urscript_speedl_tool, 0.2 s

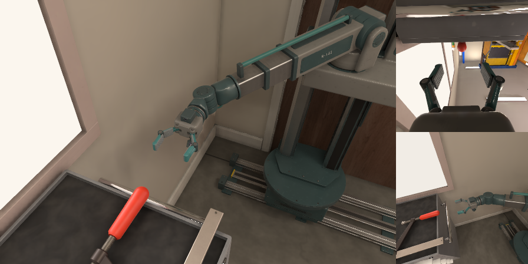R -70 635 580, -42 3 -91, 91 1 -42, 79. Camera 669, 0 70 72, 100 0 0

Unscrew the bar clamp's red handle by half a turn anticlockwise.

halt
